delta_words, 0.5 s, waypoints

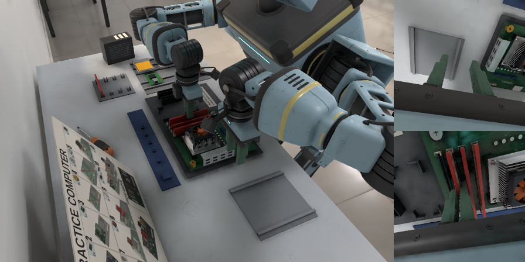R -36 658 827, 0 100 0, 40 0 -92, 5. L 83 569 560, 0 100 1, -40 -1 91, 39. Base. Camera 732, -1 66 75, 100 2 0

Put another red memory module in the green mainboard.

R left 1 down 5 tipaway 0 close 1 L right 0 B500500500
